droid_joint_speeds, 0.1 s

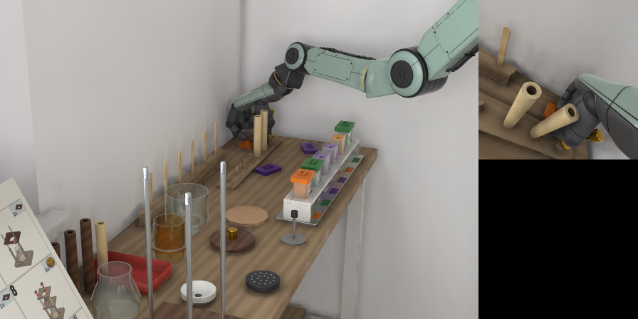R joints -20 37 53 18 -55 -29, 737 318 10, 2 2 -100, 72 69 3, 1, tips 22 41 128, 24 70 130, 8 53 78, -14 51 69. Torso joints 653. Base. Camera -1054 955 681, 88 -30 -35, -32 -95 1

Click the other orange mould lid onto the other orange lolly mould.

[0.00, -0.01, 0.07, -0.01, -0.06, 0.03, 1.00, 0.000, 0.000, 0.000, 0.000, 0.000, 0.000, 0.000, 0.000, 0.000, 0.000, 0.000, 0.000, 0.000, 0.000, 0.000, 0.00]
